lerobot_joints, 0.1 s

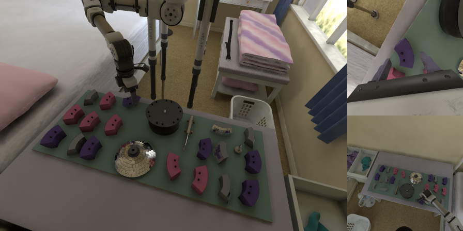R joints 82 93 -100 133 -95 80 -88, 571 -98 73, 0 0 -100, 66 75 0, 78. Torso joints 626. Base. Camera 1068 210 604, -63 -12 -76, -26 96 7
{"j1.pos": 82.4, "j2.pos": 93.4, "j3.pos": -100.5, "j4.pos": 133.4, "j5.pos": -94.6, "j6.pos": 80.1, "j7.pos": -87.9, "grip.pos": 71, "t1.pos": 626.2, "forward.pos": 0.0, "left.pos": 0.0, "turn_left.pos": 0.0}

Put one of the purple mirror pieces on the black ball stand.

{"j1.pos": 82.2, "j2.pos": 92.5, "j3.pos": -102.4, "j4.pos": 133.1, "j5.pos": -96.7, "j6.pos": 79.1, "j7.pos": -87.7, "grip.pos": 71, "t1.pos": 626.2, "forward.pos": 0.0, "left.pos": 0.0, "turn_left.pos": 0.0}
